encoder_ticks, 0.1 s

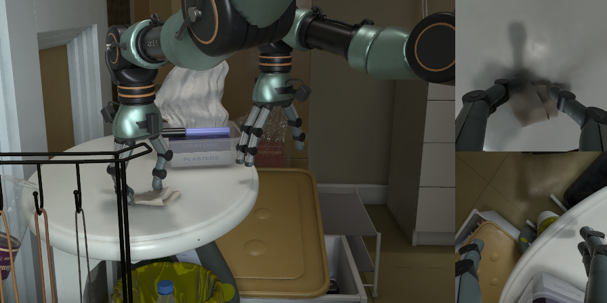R joints 28 -11 73 -10 -101 -87, 559 -155 700, 0 0 -100, 0 100 0, 126, tips 0 -75 146, 12 74 147, -12 74 147. L joints 45 -13 38 -8 -82 108, 625 96 668, 3 -3 -100, 13 -99 3, 45, tips 0 34 145, 12 -18 146, -12 -38 146. Torso joints 619. Camera -133 576 973, 72 -64 -27, -67 -75 0
2362,1924,2883,1936,897,1060,126,0,-75,146,12,74,147,-12,74,147,2559,1897,2479,1956,1119,3276,45,0,34,145,12,-18,146,-12,-38,146,619

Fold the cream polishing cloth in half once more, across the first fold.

2363,1924,2881,1936,897,1060,126,0,-75,146,12,74,147,-12,74,147,2577,1889,2437,1930,1135,3292,46,0,33,146,12,-19,147,-12,-38,146,619
